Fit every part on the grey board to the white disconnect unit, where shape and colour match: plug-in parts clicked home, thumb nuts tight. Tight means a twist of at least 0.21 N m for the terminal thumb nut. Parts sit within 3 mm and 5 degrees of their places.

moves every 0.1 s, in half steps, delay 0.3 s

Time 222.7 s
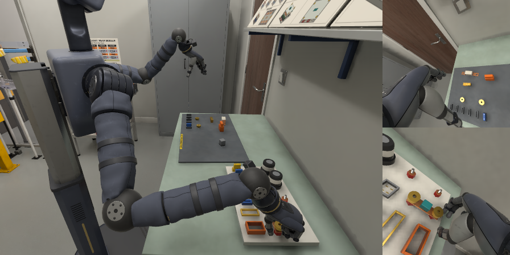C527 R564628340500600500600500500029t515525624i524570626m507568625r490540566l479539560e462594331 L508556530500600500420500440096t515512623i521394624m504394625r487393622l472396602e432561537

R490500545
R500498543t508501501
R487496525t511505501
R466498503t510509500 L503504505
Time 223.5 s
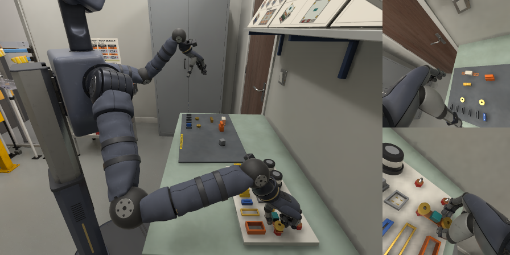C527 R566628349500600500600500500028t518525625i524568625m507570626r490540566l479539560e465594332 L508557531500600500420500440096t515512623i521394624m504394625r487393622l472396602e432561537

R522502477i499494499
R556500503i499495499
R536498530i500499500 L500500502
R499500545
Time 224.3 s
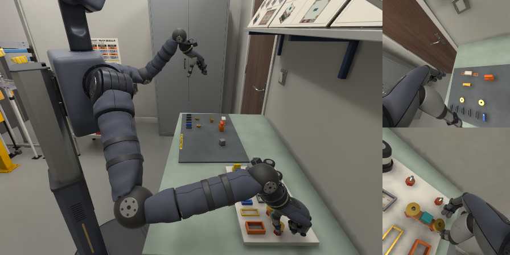C527 R570628346500600499600500500031t507522624i524568625m507568625r490540566l479539560e468592332 L508556530500600500420500441096t515512623i521394624m504394625r487393622l472396602e432561537

R473502475t504506499
R486500460t499501500 L499498496
R485500454
R486500458
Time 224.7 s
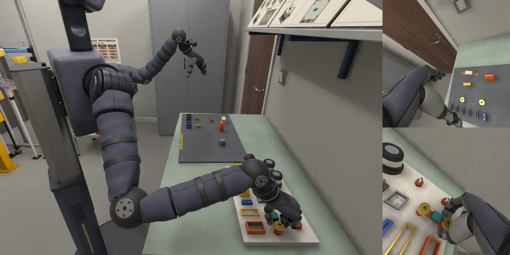C527 R566628348500600500600500500028t518526624i523568625m507570626r490540566l479539560e464594332 L508557531500600500420500440096t515512623i521394624m504394625r487393622l472396602e431561537

R522502479t499499500i499494499
R558500505i500495500
R538498529i500499500
R498500543
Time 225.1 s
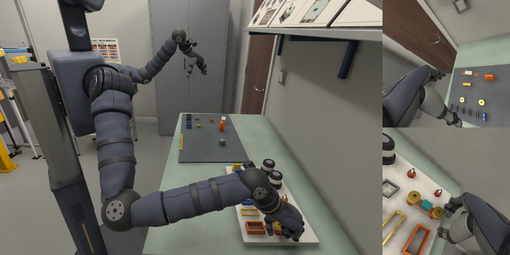C527 R564628340500600500600500500029t516525624i523570625m507568625r490540566l479539560e461593330 L508556530500600500420500440096t515512623i521394624m504394625r487393622l472396602e432561537

R491500547
R500498543
R487496525t510506500 L497500505
R467498500t509509499
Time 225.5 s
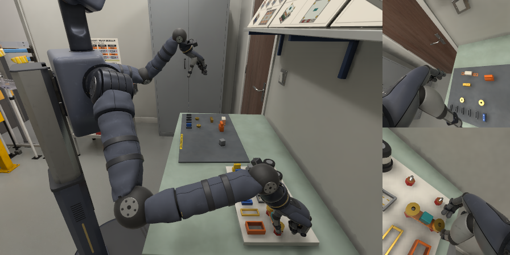C527 R570628346500600499600500500031t508522624i523568625m507568625r490540566l479539560e468592332 L508557530500600500420500441096t515512623i521394624m504394625r487393622l472396602e432561537

R471502475t504506499 L502502502
R486500460t499501500 L499498496
R487500454
R486502458
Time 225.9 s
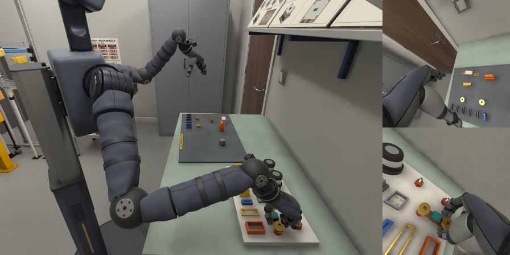C527 R566628349500600500600500500028t518525624i523568625m507569626r490540566l479539560e465594332 L508557531500600500420500440096t515512623i521394624m504394625r487393622l472396602e431561537

R520502480t499499500
R556500505i500496499
R538498529i500499500e538488505
R498500543
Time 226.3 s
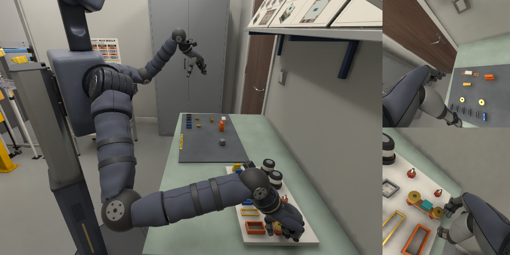C527 R564628341500600500600500500028t516526624i524570625m507568625r490540566l479539560e461593330 L508556530500600500420500440096t515512623i521394624m504394625r487393622l472396602e432561537

R492500544i500501500
R502498540t507501501
R487498525t510506500
R466500503t509510500 L503504505
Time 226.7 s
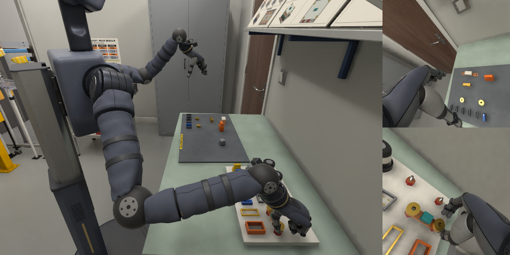C527 R570628346500600499600500500031t508522624i524568625m507568625r490540566l479539560e468591331 L508556530500600500420500441096t515512623i521394624m504394625r487393622l472396602e432561537

R471502477
R486500460t499501500 L499498496
R485500454
R486500458t497498500
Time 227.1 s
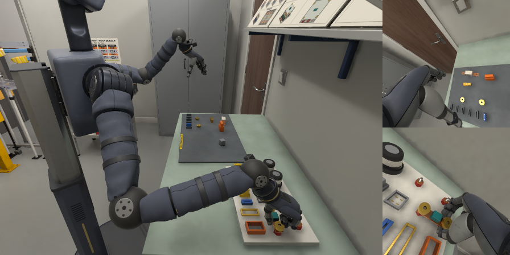C527 R566628349500600500600500500028t517526625i524569625m507570626r490540566l479539560e465593332 L508557531500600500420500440096t515512623i521394624m504394625r487393622l472396602e431561537

R522502479i499494500
R558500505i499494500
R538496529i500499500 L500500502
R498500543
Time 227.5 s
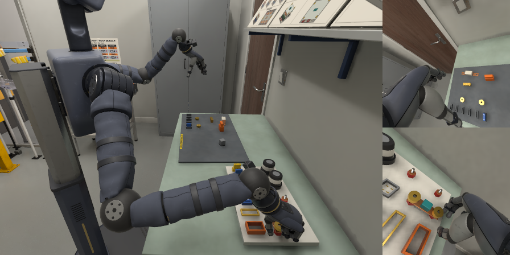C527 R566628341500600500600500500028t515525625i524569625m507568625r490540566l479539560e463592330 L508556530500600500420500440096t515512623i521394624m504394625r487393622l472396602e432561537

R490500545
R500498541t508500500
R485498527t512504500
R467498507t514508500 L504504507
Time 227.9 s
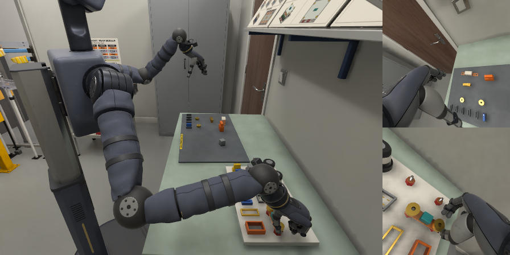C527 R570628346500600499600500500031t506522624i524568625m507568625r490540566l479539560e468592332 L508556530500600500420500441096t515512623i521394624m504394625r487393622l472396602e432561537

R471500479t507507499
R489500465t499502500 L498498498
R497502472t497500500 L499496494
R497500486 L499498496
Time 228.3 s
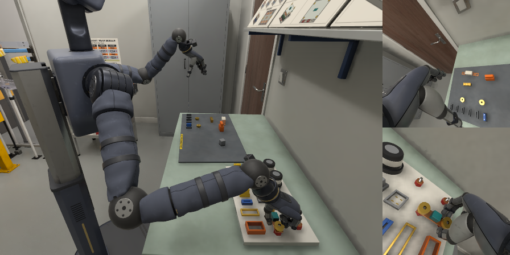C527 R566628349500600500600500500029t518525624i524568625m507569626r490540566l479539560e465593332 L508557531500600500420500440096t515512623i521394624m504394625r487393622l472396602e432561537

Rt498499500
Ri499496499 L500502502
R498500502 L498500500
R506500511i499495499
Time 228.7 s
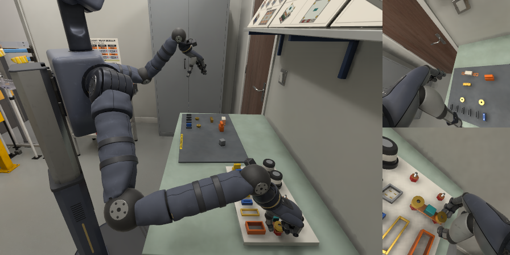C527 R565628345500600500600500500029t516526624i524571626m507568625r490540566l479539560e463593331 L508556530500600500420500440096t515512623i521394624m504394625r487393622l472396602e432561537

R512498518500494500500i500494499
R509498515500470500500
R504500507500446500500i500498500
R500498502500434500500i500502501
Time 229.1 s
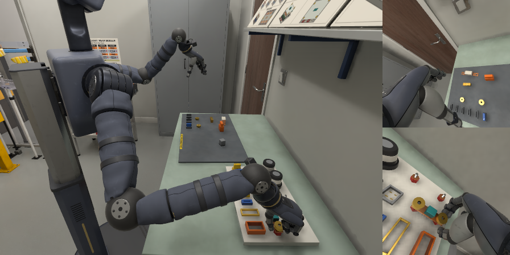C527 R566628346500600500600500501028t515525624i523569625m507568625r490540566l479539560e464593331 L508556530500600500420500440096t515512623i521394624m504394625r487393622l472396602e432561537

R500498498500436500500
R502498498502460500500
Ri500501500
hold
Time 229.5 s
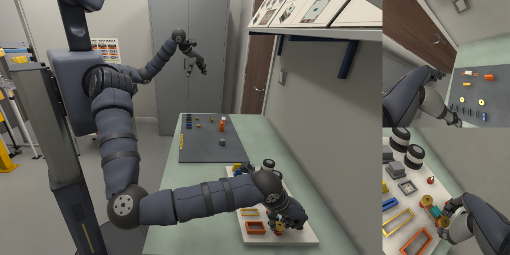C527 R567628347500600499592501540027t515525624i524567625m507568625r490540566l479539560e467587328 L508556530500600500420500440096t515512623i521394624m504394625r487393622l472396602e432561537

hold
Rt500504500i500495500m500496500
Rt500505500m500495500
Rt500500501i500494500m500495500
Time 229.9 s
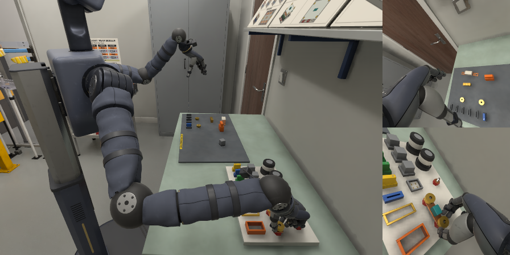C527 R567628347500600500586500550028t515525624i524568626m507568625r490540566l479539560e469585327 L508556530500600500420500440096t515512623i521394624m504394625r487393622l472396602e432561537

Rt500499500i500501500m500495500 L500500502
Rm500495500
Rt500504499i500498499m500499499
Rt501517496i499490497m499495497r500501499l500500499
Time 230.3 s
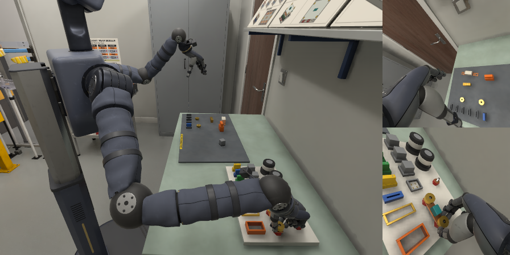C527 R567628347500600500587500550023t515525625i524564626m507563625r490540566l479539560e469585327 L508556530500600500420500440096t515512623i521394624m504394625r487393622l472396602e432561537

Rt503529490i498483495m499489494r500500497l500500497
Rt503529490i498486496m499488495l501500497
R500498502500508500500t503525491i498487496m500489495r500500497
R498498502500520500500m500490496r500500497l501501498
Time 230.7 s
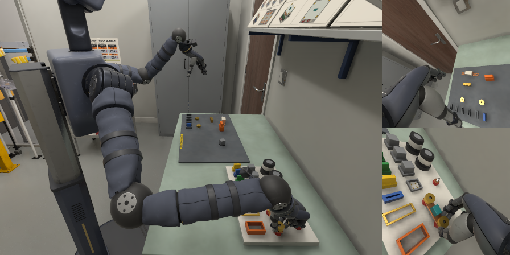C527 R567628347500600500587500550020t515527624i523562625m506562625r490540565l478539559e469585327 L508556530500600500420500440096t515512623i521394624m504394625r487393622l472396602e432561537

R498500502500526498500t504527490i498487495m500489495l501500498
R500500502500528498500t505530489i498485495m499487494r500500497l500500498
R500498500500526500500t507533487i497484494m499485493r500500497l500500498
R500498500500522500500t509534486i497484494m498484492l500500498
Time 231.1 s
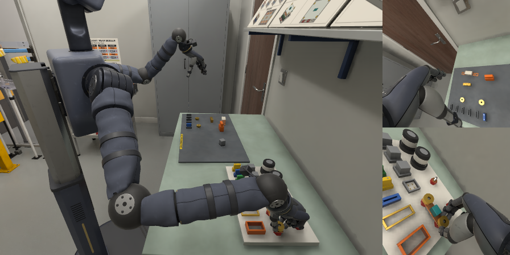C527 R567628347500600500591500541018t513528624i524562625m507561625r490540561l479540556e468586327 L508556530500600500420500440096t515512623i521394624m504394625r487393622l472396602e432561537

R500500500500520500500r500501498l500501498
R500498500500520500500t511535485m499484492l500501498
R500498500498518500500
R500498500498518500500r499501499l500501499
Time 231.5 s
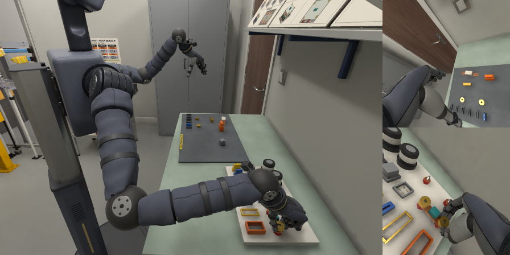C527 R567628347500600500597499524017t511529624i524561625m506561625r491540558l479540553e466588328 L508556531500600500420500440096t515512623i521394624m504394625r487393622l472396602e432561537

R500498502500518500500
R500498502500520500500
R500498502500520500500t513535485r500501499
R500498502500518500500
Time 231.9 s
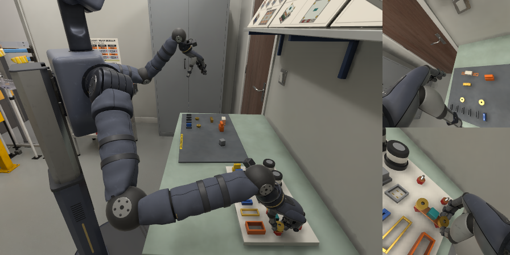C527 R567628347500600500600500509017t510529624i524561625m507561625r490541557l478541551e465590329 L508556530500600500420500440096t515512623i521394624m504394625r487393622l472396602e432561537

R500498502500518500500e503502504
R500498502500520500500
R500498500500520500500t515535485i497484494r500501499
R500498502500520500500
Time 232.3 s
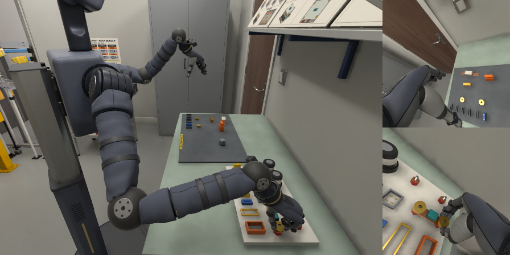C527 R567628347500600500600500497017t510529624i524560625m507561625r490542556l478542551e465592331 L508556530500600500420500440096t515512623i521394624m504394625r487393622l472396602e432561537

R500498502500520500500
R500498502500520500500
R500498502500520500500t517535484i496484493m498483491
R500498502500520500500
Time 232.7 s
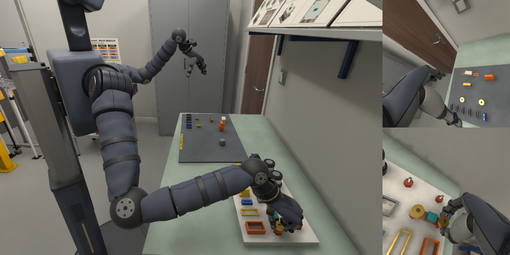C527 R567628347500600500599500483017t510529624i525560625m507562625r490543556l478542551e466593332 L508556530500600500420500440096t515512623i521394624m504394625r487393622l472396602e432561537

R500498502500520500500
R500498502500518500500t519536484
R500498502500520500500
R500498502500520500500
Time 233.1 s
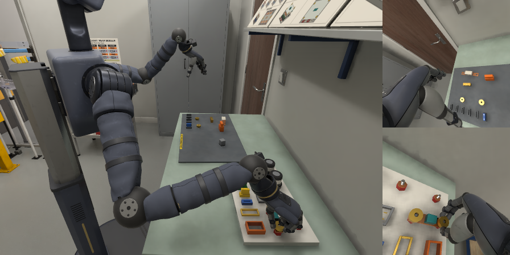C527 R567628347501600500595499469017t510529624i525560625m507562625r490543556l478542551e467595334 L508556530500600500420500440096t515512623i521394624m504394625r487393622l472396602e432561537

R501498504500520500500
R501498506500520500500t520535484i495481492m499487494
R502498508500520500500
R503498505500518500500
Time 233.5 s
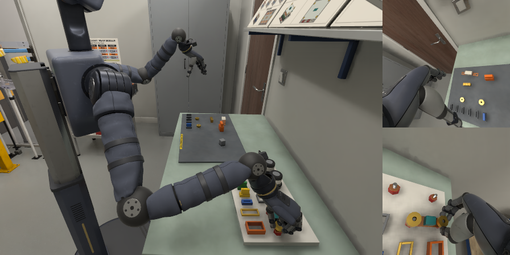C527 R567628346501600500590499457016t510529624i526561625m506559624r490543556l478542551e468597336 L508556530500600500420500440096t515512623i521394624m504394625r487393622l472396602e432561537

R503500504498512502500
Rt506534485
R500500502500502500500
hold
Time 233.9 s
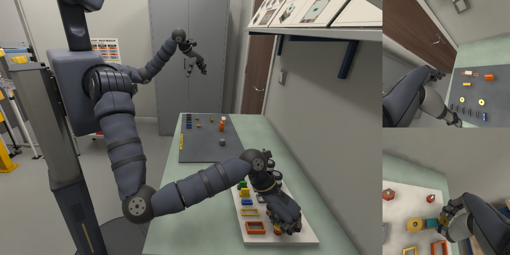C527 R567628347500600500584500445015t523530624i525561625m505560624r490543556l478542551e470598339 L508556530500600500420500440096t515512623i521394624m504394625r487393622l472396602e432561537

Rt503525491i496486495m501489495
R500500502500496500500t501509498i498495499m500496499
R500500502500490500500t500499500i500501500m500501500
R500500502500488502500t501498500i501502500m500502500
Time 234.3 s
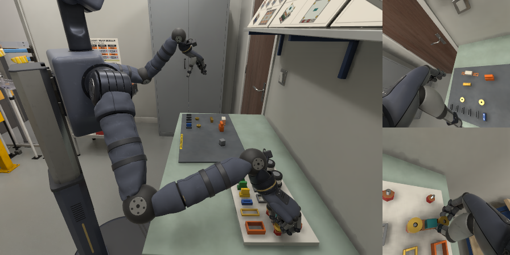C527 R567628347500600500584499445015t523530624i525561625m505560624r490543556l478542551e470598339 L508556530500600500420500440096t515512623i521394624m504394625r487393622l472396602e432561537

R500500502500484502500t501497500i501503500m500503500
R500500502500462500500t501497500i500504500m500503500e486480472
R500500502500438500500t497494500i499507500m501507500r500498504l500499501
R498500498500428500500t495496500m502507500r500499504l501498505
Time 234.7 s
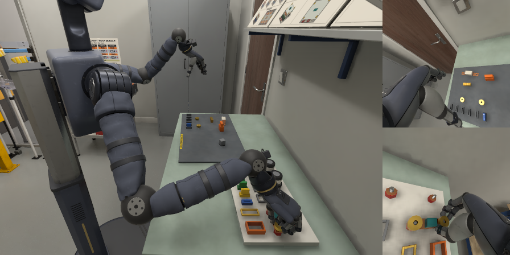C527 R567628347500600500588500452021t522527624i525563625m504563625r490543556l478542551e469598338 L508556530500600500420500440096t515512623i521394624m504394625r487393622l472396602e432561537

R500498498500432500500t494498500m501504500r500498507l500499504
R500500498500458500500i499501500m501501500l500499503
Rt498501500r500500504l500500502
Rt499501500r500500502
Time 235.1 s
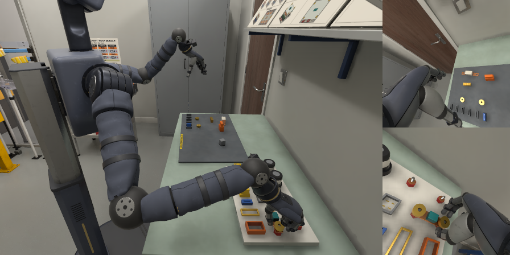C527 R567628348500600500600500495032t519522624i524570625m506570625r490541559l479540554e466592331 L508556531500600500420500440096t515512623i521394624m504394625r487393622l472396602e432561537

Rt499501500r500500502l500500502
Rt499504500i500496500m500497500r500499502l501499503
Rt499505500i500495500m500496500
Rt500505500i500495500m500496500
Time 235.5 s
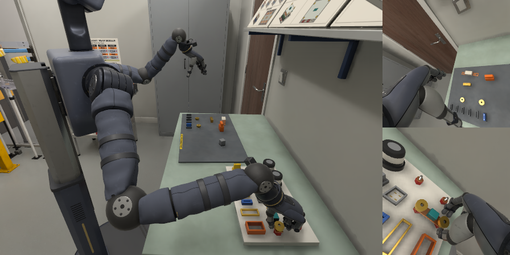C527 R567628347500600499600500507032t516523624i524570625m506570625r490541564l478540557e465589329 L508556531500600500420500440096t515512623i521394624m504394625r487393622l472396602e432561537

Rt500501500i500495500m500496500 L500500500
Rt500499500i500495500m500496501
Ri500494500m500496501
Ri500500499m500495500
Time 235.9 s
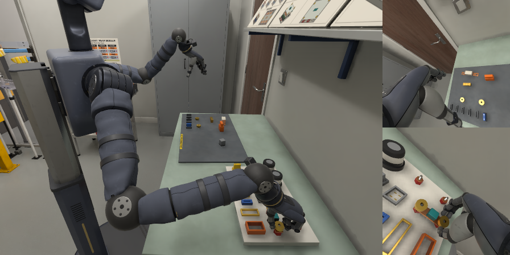C527 R567628347500600500600500507024t515526625i524565625m506566625r490540566l479539559e465589329 L508556530500600500420500440096t515512623i521394624m504394625r487393622l472396602e432561537

R500500500500508500500
R498500500500520500500t501515496i499492497m500494497r500501499l500500499
R498500500500526500500t503528491i498485496m499489495r500500497l500500498
R498500500500530500500m499489494l501500497
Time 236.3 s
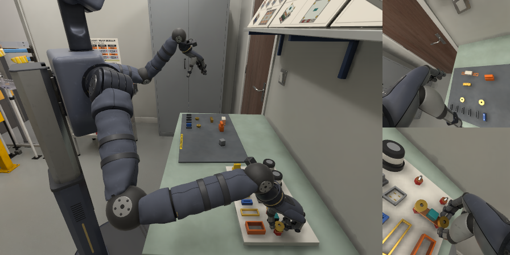C527 R567628347500600500600500506023t515525625i524563626m506562626r490540566l479539559e466589329 L508556530500600500420500440096t515512623i521394624m504394625r487393622l472396602e432561537

R498498502500532500500r500500497
R500500502500530500500t506526491i497486495m500488494r500500497l501501497
R500500500500530500500t508530489i497485494m500486493r500500497
R498498500500530500500t511533487i497484494m499484493r500500497l500500498
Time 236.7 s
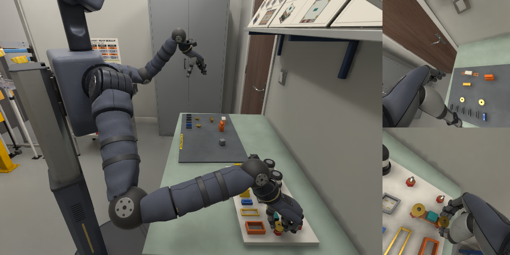C527 R567628347500600500599500486018t512528624i524561625m506562625r490540563l479539557e466592331 L508556530500600500420500440096t515512623i521394624m504394625r487393622l472396602e432561537

R500498500500530500500t512534486m499483492r500500497l500500498
R500498500498530500500t514534486i496484494l500500498
R500498500498530500500r499501498
R500500498500528500500m498481491l500501499
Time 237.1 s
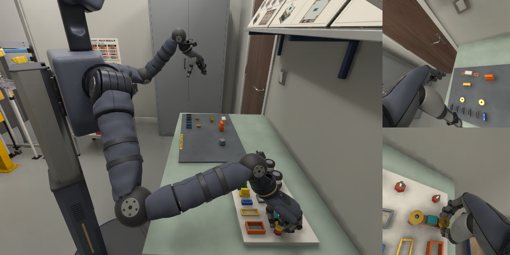C527 R567628347500600500593500464017t509528624i525559625m506562625r491540560l479539554e467595335 L508556530500600500420500440096t515512623i521394624m504394625r487393622l472396602e432561537

R497500496500518500500
Rm498480490r500501499l500501499
R497500496
hold
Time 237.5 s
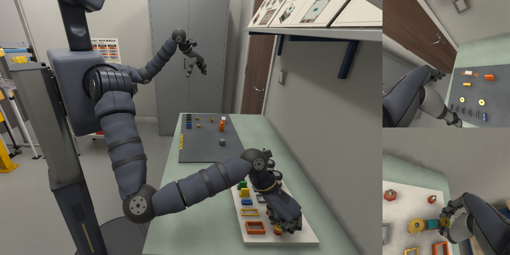C527 R567628348501600500584499446016t514529624i525557625m507563626r490541558l479540552e470598339 L508557531500600500420500440096t515512623i521394624m504394625r487393622l472396602e432561537

Rt508526491i497490496m499484493r500501499l500501499
R497500496500498502500t503509498i499497499m499494498r499500500l500501500
R497500496500494502500t500499500i500501500m500501500r500499500l500500501
R497500496500492500500t500498500i500502500m500502500r500499501l500499501
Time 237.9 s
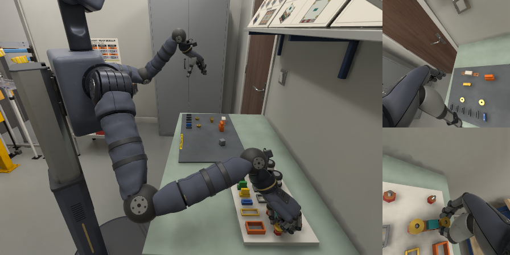C527 R567628348501600500584499445016t513529624i524557625m507564626r490541557l478541551e470598339 L508556531500600500420500440096t515512623i521394624m504394625r487393622l472396602e432561537

R497496496500492500500t500497500i500503500m500503500
R497474496500498500500t500496500i500503500m500504500
R498450498500506500500t501491500i501514500m500509500r500500503l500500502e514484489
R498442502500508500500t501494500i499515499m500507499r500500504l501498503
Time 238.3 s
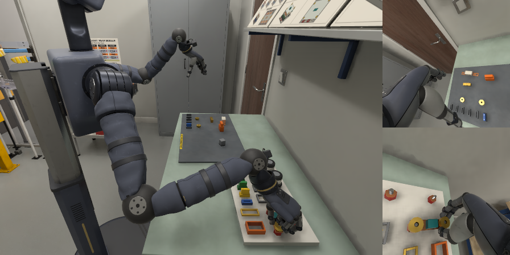C527 R567628348500600500586500449022t514526624i525560625m507566626r490541557l478541552e470597338 L508556531500600500420500440096t515512623i521394624m504394625r487393622l472396602e432561537

R500448502500508500500i499510500l501499505
R500470500t501500500r500501504
R500490500r500501504l500500504
Rr500500502l500500502
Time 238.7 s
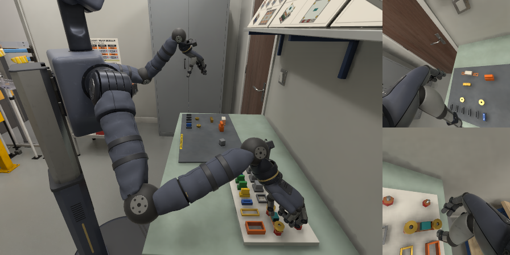C527 R567618347500600500584499446040t514519624i525574625m507574626r490540561l478540554e472595337 L508556530500600500420500440096t515512623i521394624m504394625r487393622l472396602e432561537

Rr500500502l500500502
Rr500499501
B500500505
Rr500499501 B500500515
B500500526
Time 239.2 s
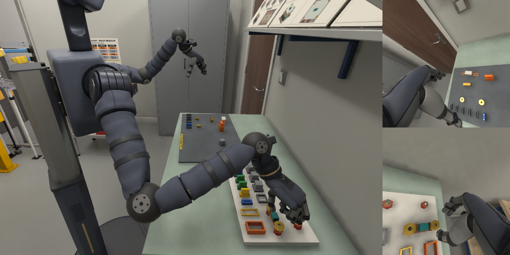C527 R567615347500600500583500444040t515519624i524575625m507574625r490541565l478539559e474594337 L508556530500600500420500440096t515512623i521394624m504394625r487393622l472396602e432561537

R501498504 L497500505 B500500536
B500500545
R499498504 B500500553
R498500502 B500500560
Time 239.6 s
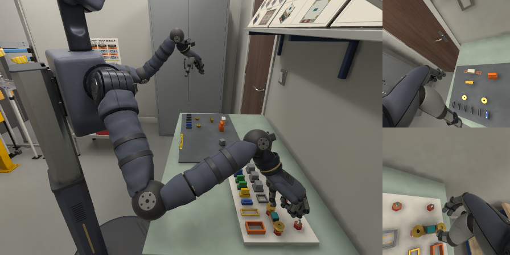C527 R571616357500600500586500449040t515519624i524575625m507574625r490540566l478539560e480594342 L502556536500600500423500436096t515512623i521394624m504394625r487393622l472396602e424561539

L498500500 B500500566
B500500572
R498498502 B500500576
B500500578
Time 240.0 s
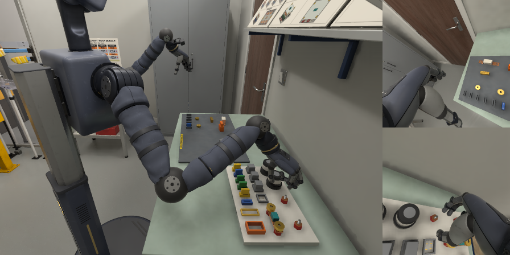C527 R579615383500600500593500462040t515519624i524575625m507574625r490540566l478539560e490594354 L485556551500600500433500426096t515512623i521394624m504394625r487393622l472396602e409561542

L498500500 B500500578
B500500578
B500500576
B500500573
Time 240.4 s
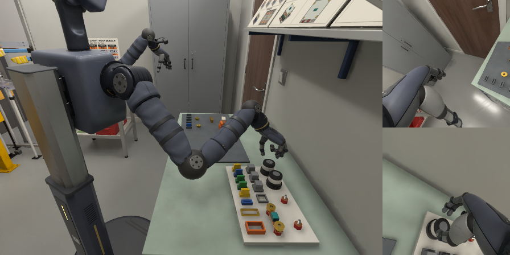C527 R584615427500600500599500484040t515519624i524575625m507574625r490540566l478539560e504594378 L453557568500600500452500412096t515512623i521394624m504394625r487393622l472396602e381561542

B501500569
B501500563
B500500555
R502500498 B500500547
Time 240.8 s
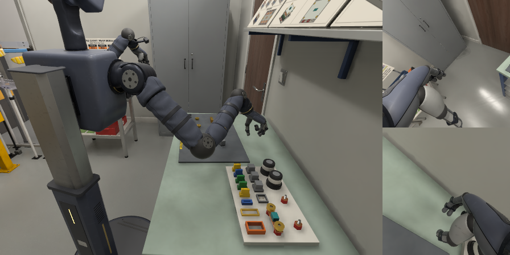C527 R578615470500600500600500507040t515519624i524575625m507574625r490540566l478539560e511594404 L418557578500600500473500404096t515512623i521394624m504394625r487393622l472396602e355561536

R501500496 B500500539
L504498497 B500500529
R502502498 B500500519
hold
